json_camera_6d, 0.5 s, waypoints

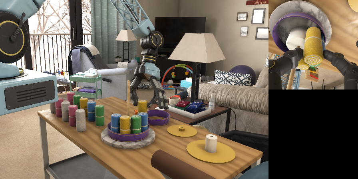R 39 56 1091, -15 99 -7, 91 10 -40, 39, tips 0 -32 176, 30 98 175, 0 30 178, -30 95 176. Camera 473, 1 -97 -24
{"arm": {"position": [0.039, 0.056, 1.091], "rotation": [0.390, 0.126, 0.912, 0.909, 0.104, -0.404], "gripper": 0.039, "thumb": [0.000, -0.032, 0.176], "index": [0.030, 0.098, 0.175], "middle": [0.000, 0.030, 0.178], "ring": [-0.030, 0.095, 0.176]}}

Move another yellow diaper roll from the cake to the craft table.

{"arm": {"position": [0.022, -0.024, 1.094], "rotation": [0.389, 0.129, 0.912, 0.909, 0.105, -0.402], "gripper": 0.024, "thumb": [0.000, -0.023, 0.174], "index": [0.030, 0.096, 0.176], "middle": [0.000, 0.015, 0.174], "ring": [-0.030, 0.095, 0.176]}}
